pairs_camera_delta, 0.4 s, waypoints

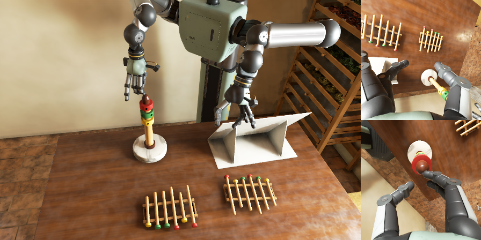R -170 -132 1107, -1 76 65, -30 62 -73, 26, tips 0 -23 144, 23 14 146, 0 20 146, -23 78 145. L 169 12 955, -27 89 37, -90 -10 -42, 55, tips 0 39 145, 23 -102 129, 0 -34 146, -23 -103 129. Base. Camera 1036, 2 -73 -68

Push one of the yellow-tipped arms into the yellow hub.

R: position x=-65 y=-54 z=+29 rotation rx=-5.8 ry=-3.2 rz=+3.3 grip=+24 thumb thumb_x=+0 thumb_y=-13 thumb_z=+1 index index_x=+0 index_y=+18 index_z=+1 middle middle_x=+0 middle_y=+12 middle_z=+1 ring ring_x=+0 ring_y=+19 ring_z=-10 | L: position x=+48 y=+52 z=+2 rotation rx=+11.3 ry=-25.6 rz=-14.6 grip=-28 thumb thumb_x=+0 thumb_y=-15 thumb_z=+0 index index_x=+0 index_y=+1 index_z=+1 middle middle_x=+0 middle_y=+13 middle_z=+0 ring ring_x=+0 ring_y=+1 ring_z=+0 | base forward=+1 left=+0 turn_left=+0.0
